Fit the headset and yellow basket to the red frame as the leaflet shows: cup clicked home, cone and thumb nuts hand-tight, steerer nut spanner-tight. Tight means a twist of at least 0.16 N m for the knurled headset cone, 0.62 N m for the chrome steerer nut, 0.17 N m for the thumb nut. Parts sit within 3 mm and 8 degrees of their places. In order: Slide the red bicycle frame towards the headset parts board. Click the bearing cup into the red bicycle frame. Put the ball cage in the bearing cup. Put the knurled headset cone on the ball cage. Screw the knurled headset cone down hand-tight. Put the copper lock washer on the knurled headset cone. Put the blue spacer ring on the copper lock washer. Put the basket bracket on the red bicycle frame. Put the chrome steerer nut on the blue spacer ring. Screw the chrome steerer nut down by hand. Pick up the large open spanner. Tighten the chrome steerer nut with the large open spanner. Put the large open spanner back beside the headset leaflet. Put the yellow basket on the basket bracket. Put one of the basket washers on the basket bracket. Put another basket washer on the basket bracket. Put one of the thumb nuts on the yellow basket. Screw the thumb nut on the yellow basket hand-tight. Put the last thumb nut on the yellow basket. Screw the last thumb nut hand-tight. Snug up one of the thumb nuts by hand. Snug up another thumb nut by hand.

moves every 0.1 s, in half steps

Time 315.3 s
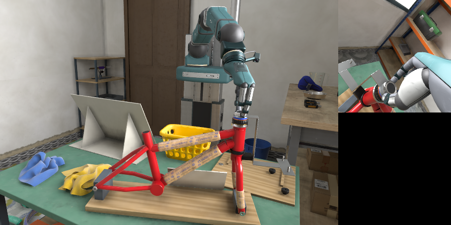C515 R548540419500600500503500400016t515524624i515566625m507544565e541467534

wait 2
Rt501506499i501494499
Rt501500500i500499500m500500501
Rt500498500i500502500
Rt500496500i500504500
Rt500494500i500508500m500500503
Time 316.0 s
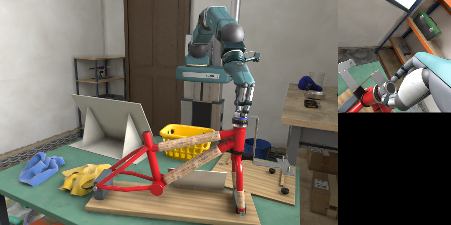C515 R548540419500600500503500400021t515521624i515569625m507544564e541467534

Ri500508500m500500506
Rt500498500i500505500m500500506
Rm500500506
R500500500500498502500m500500505
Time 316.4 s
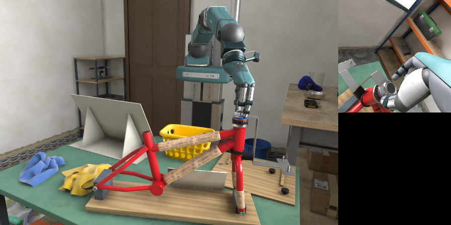C515 R548540419500600500503500400027t515518624i515576625m507544571e541467534

R500500500500496502500
R500500502499496504500
R500502502499494504500
hold
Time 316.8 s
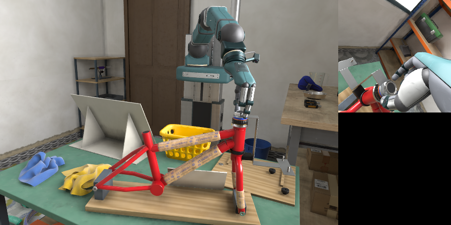C515 R548540419497600500507500400027t515518624i515576625m507544574e541467534

hold
hold
Rt500511500i500489500
hold
Rt500511500i500488500
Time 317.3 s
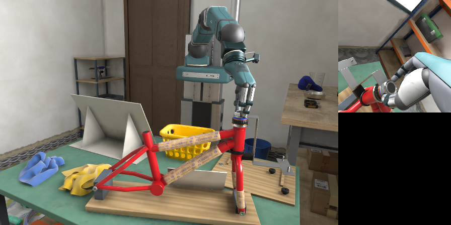C515 R548540419497600500507500400017t515524624i515568626m507544574e541467534

Rt500501500i500498500
Rt501512497i502488496m500500498
Rt503523492i504477491m500500497
Rt503530489i504472488
Rm500500497
R500498500500502498500t503530489i505471488m500500497
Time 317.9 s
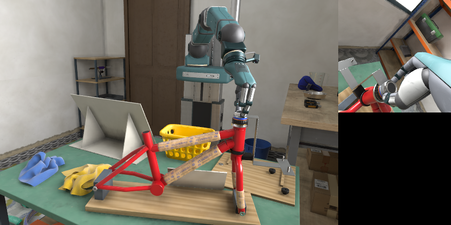C515 R548540419497600500507500400014t515525624i515566625m507544571e541467534

R498498500501506496500m500500497
R498498500501510494500t504530489m500500497
R500500500500512492500
R502500500500514490500m500500497
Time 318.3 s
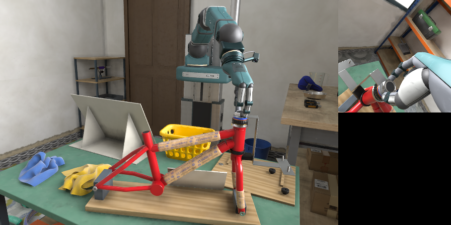C515 R547540419502600500500500400014t516526624i523565625m507544567e540466534

R502500500499516488500
R502500500499516488500t504530489m500500497
R502500500499516488500
R502498500499516488500
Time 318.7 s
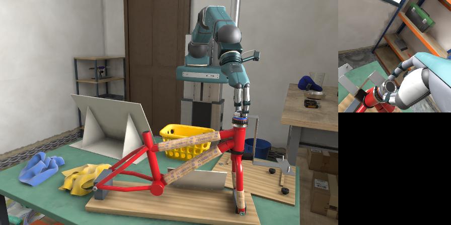C515 R547540419510599499488500401014t514526624i523565625m507544564e540465534

R502498500498516488500t508530489i497471487m500501498
R502498500498516488500
R500500500498516488500
R496500501495518487500t513530489i502472488
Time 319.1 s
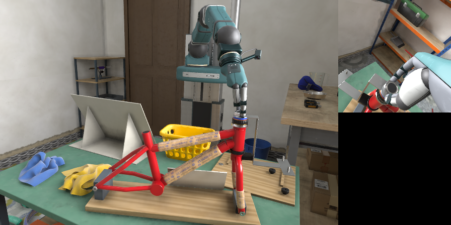C515 R548540419518598496478500403014t509526623i516566625m507545562e540464535

R494500501495518487500
R492500502496516489500t515531489
R494500501498510492500
R496500501499508494500t516530489
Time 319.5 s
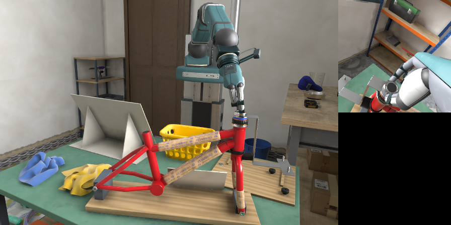C515 R548540419525596492468500405014t509526623i518566625m507545562e540462536

R496500501497508495500
R494500501497508495500t517531488
R494500499497506495500
R494500499496508493500
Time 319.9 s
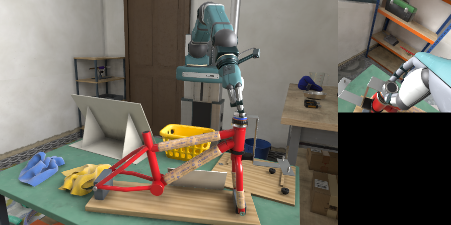C515 R548540419528595489464500407014t510526623i518566625m507545562e539461536

R494500501496514489500t518531488i502471488
R494500501493518487500
R494500501493518485500
R493500504493518485500i505473490
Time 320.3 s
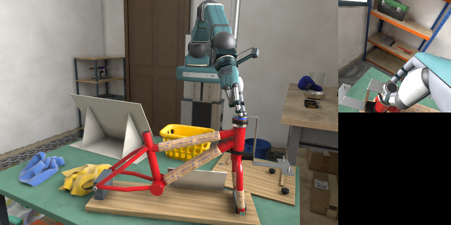C515 R548540419534592482455500410015t514525624i515566625m507545562e539459537

R493502504492518483500
R493502504493516485500
R494500501494512489500t512531488i504472489
R496500499496508493500
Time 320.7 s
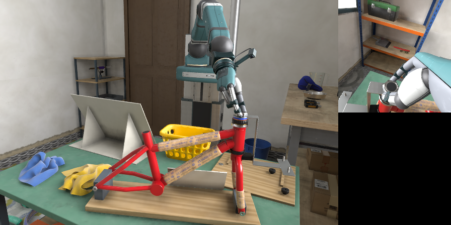C515 R548540420541588474447500415015t517526624i519567626m507545562e539456539

R498498498496506493500i502470487
R499496496494506493500i497468485
R500496498495506495500
R493502504494510491500t512531488i504472489
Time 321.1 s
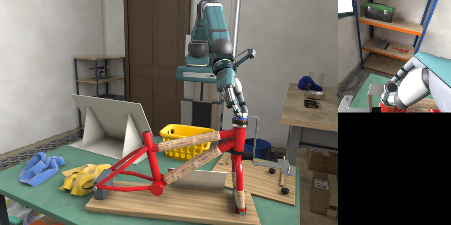C515 R548540420543585470444499417015t518525624i515566625m507545562e539456539

R495502503491514486500
R500498502500500500500
R500498500
Rt495527490i506468487
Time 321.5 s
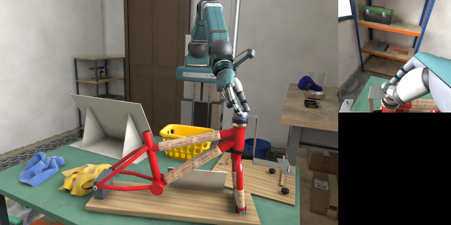C515 R548540419544584467442498418000t529547617i516559623m507545562e539456539

Rt490509497
Rt491502501i504480491
R505500505
Ri504481492
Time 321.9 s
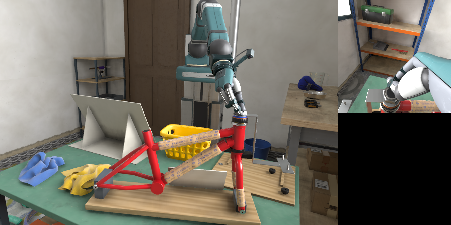C515 R547540419544584467442499419000t526554615i517554623m507545562e539456539

Rt492500501i503482492
Rt492497502i503485494
R504504509499504496500t491494504i502488496
R505506513496510489500t491481508i497505502m499499512
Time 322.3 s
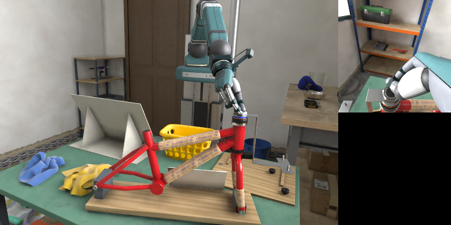C515 R547540419545582465440499420000t526552617i517556624m507545562e539455539

R506506517490514484500i497506502
R503510516486516481500t490480507i498505501
R499514513488512484500t489484505m500500502
Rt488484504i501491498m500500501
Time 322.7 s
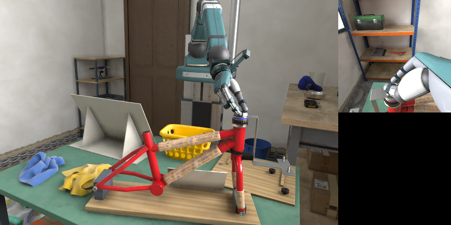C515 R548539420551572453433499426000t522541622i514569627m506543573e539453540

Rt487485504i501489498
Rt485485503i501488497
Rt484484503i501487497
R501514506508496507500t483484503i502486497
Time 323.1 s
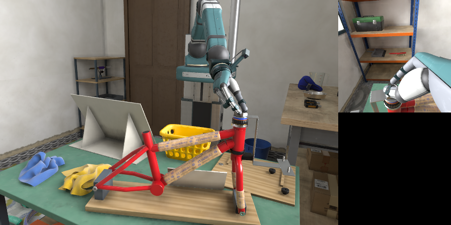C515 R548538420551572453433499426001t519538624i515563626m506543574e539453540

R501516506515490513500t483482502i501488497
R503518505515490513500t484468499i500505498
R503520505510492510500t483461497i499513498
Rt483458496i499516498
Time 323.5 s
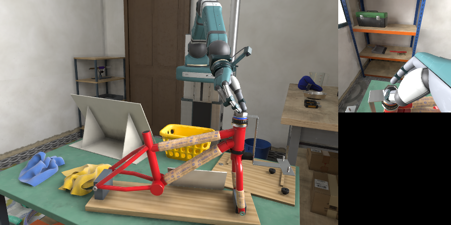C515 R547537419548578460437499423010t516530623i515568624m506544574e539453540

Rt485459496i500513500
R506524509t485462496i500506501
hold
hold
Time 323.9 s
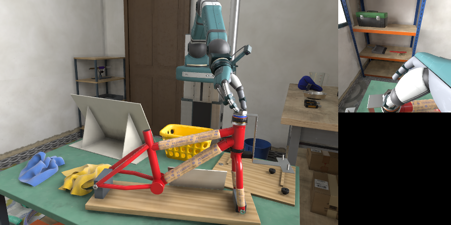C515 R547536419548578460437499423023t512522623i515577625m506543574e538453540

Rt489470497
R506532509t491471498
R506532509504498501500t491472498
Rt494472498
Rt495472498
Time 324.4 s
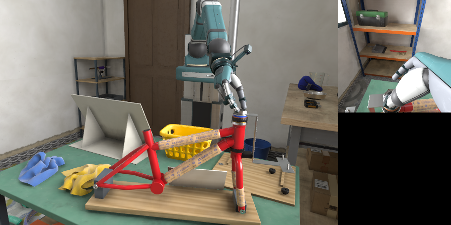C515 R547536420548578461437500423022t512523622i515577625m506543574e539453540

Rt497473499
Rt496475499
hold
Rt495475500
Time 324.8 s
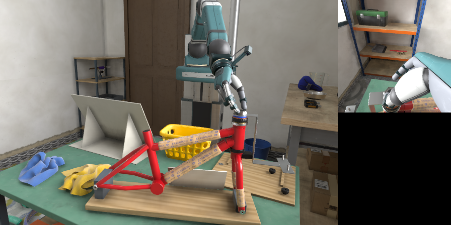C515 R548537420548579461437500422020t515526621i515577625m506543574e539453540

R501524506t496475500
Rt493476500
Rt493476500
Rt491478501
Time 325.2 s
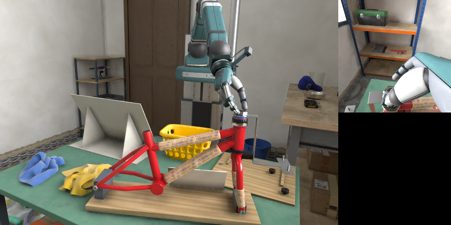C515 R547538419548579461437500422020t517525620i515577625m506543574e539454540

Rt492478501
R504520509502498502500t494480501
Rt493479501
R504518507t492479501
Rt494487501
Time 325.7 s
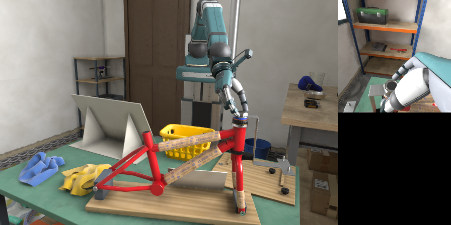C515 R548540421548579462437500422036t512509621i515577625m506543574e539454540

Rt503504503
Rt503509503
Rt502509502
Rt501505501
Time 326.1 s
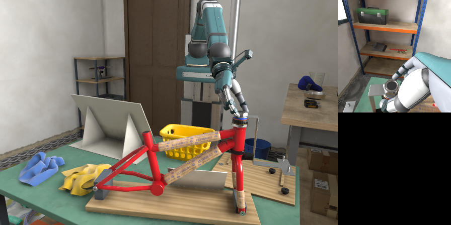C515 R548540421548579462437500422032t514513624i515577625m506543574e539454540

hold
hold
hold
hold
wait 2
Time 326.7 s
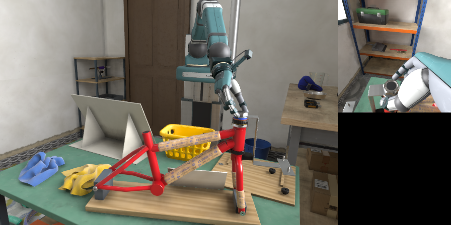C515 R548540420547579462437500422029t515516624i515577625m506543574e539454540

R500500500501496506500
R500498500501490512500
R502498500502484518500
R504496497503480522500
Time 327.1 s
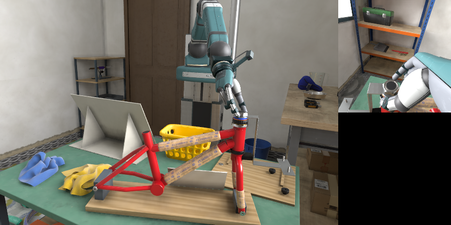C515 R548540421542584467444495417029t515516624i515577625m506543574e539454540

R504498497503478524500
R502500498503478524500
R502498498503478524500t501505500i501496500m500500499
R504498499503478524500t501500500i500500501m501500500
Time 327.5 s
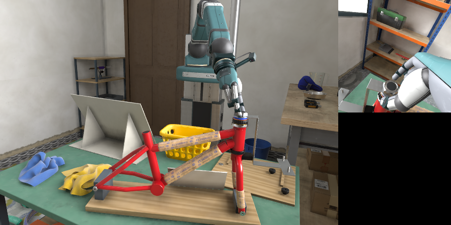C515 R548540420531591474460489409026t515518624i515575625m506543574e539455539

R504498499503478524500m500500501
R504500499503478524500t500498500i500502500m500500501
R504500499503478524500
R504498499501478524500
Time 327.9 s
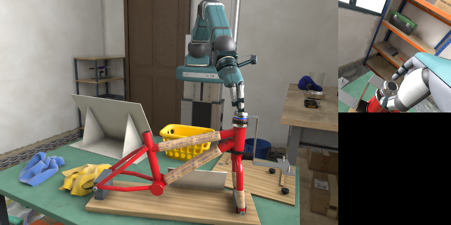C515 R548540420519596481477485404029t515517624i515577625m506543575e540456539

R504498499501476524500
R504498499503478522500
R504498497503478522500
R502500500503476522500
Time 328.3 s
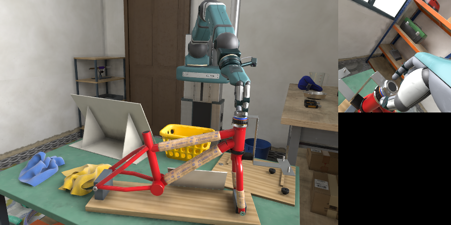C515 R548540420505599484497484401029t515517624i515577625m506543575e541458538

R502500500501476524500
R504500499503476522500
R504500499503476522500
R502500500503476522500
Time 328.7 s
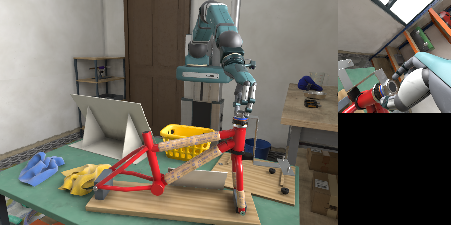C515 R548540420491599485516487402029t515517624i515577625m506543575e541459537

R502498500501476522500
R504498501501476522500t500502500i500499500
R504500501503476522500t500501500
R504502501503476522500
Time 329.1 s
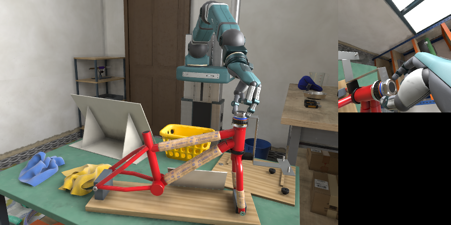C515 R548540420478596484535492407027t515518624i515576625m506543575e542460537

R502500500502476520500
R502500502502478520500
R502500502501482516500
R502502500502490510500
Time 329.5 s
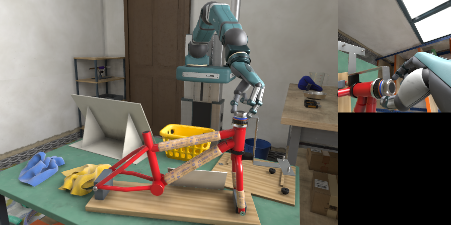C515 R549540420468593481549499413027t515518624i515576625m506543575e543460537

R500502498504498501500
R498502498505506495500
hold
hold
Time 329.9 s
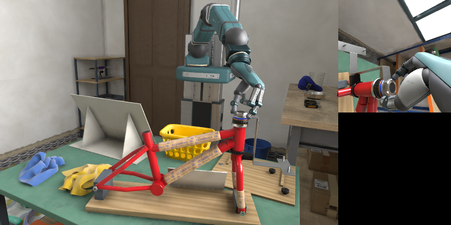C515 R549540420469594484547500412027t515518624i515576625m506543575e543462536

hold
hold
R500500500
R502500500
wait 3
Rt500512500i500489500
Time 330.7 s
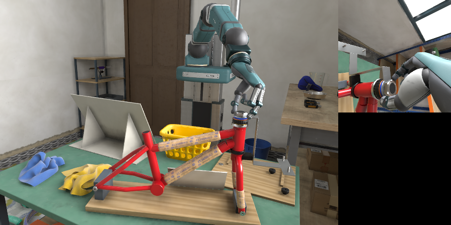C515 R549540420469594484547500412027t515518624i515576625m506543575e543462536

hold
Rt500511500i500488500
Rt500504499i500497499m500500499
Rt500505498i501495498m500500498
Rt500512497i501489497m500500497
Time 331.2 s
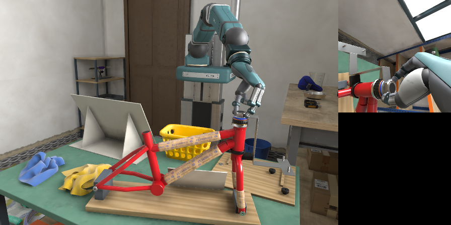C515 R549540420469594484547500412017t515524625i515568625m506544574e543462536

R500502500500502498500t501513497m500500497
R500500500501506496500t501514497i501488498m500500497
R498500498505510493500t502515497i502488497m500500497
R498500498506512491500t502516497i502487497m500500497
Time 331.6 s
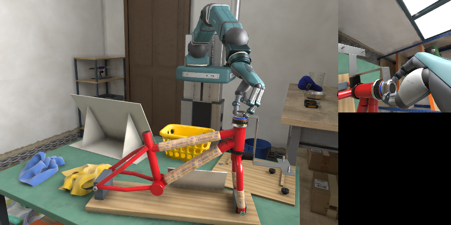C515 R549540420472595486544500410016t514524624i515566625m506544570e543463536

R498500498506514491500t502517496i502486496
R496500499506514489500t503519495i502485496m500500498
R496500499504514489500i502484496
R496500499504514489500t505521494i502483495
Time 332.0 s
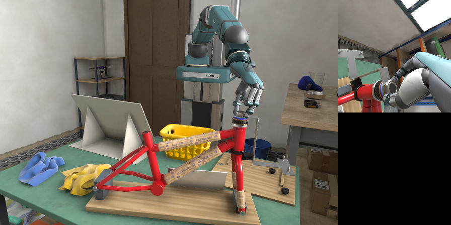C515 R549540420478597492535500406015t512524625i515566625m507544568e543464535

R496500499504516489500t506522494
R493502497504516489500i503482494m500500499
R494500499504512491500t509524493i503481494
hold
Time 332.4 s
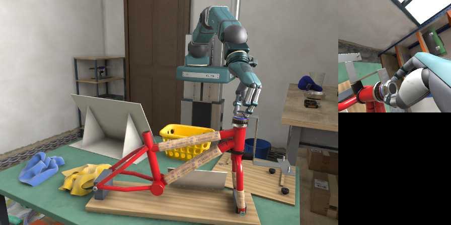C515 R549540420485599496525500403015t510524624i516566625m507544567e542466534

R496502499t510526492i502479493m500501499
Rt510527492
Rt511528491i503478492m500501499
R494500499502504498500t512530490i504477492m500500499
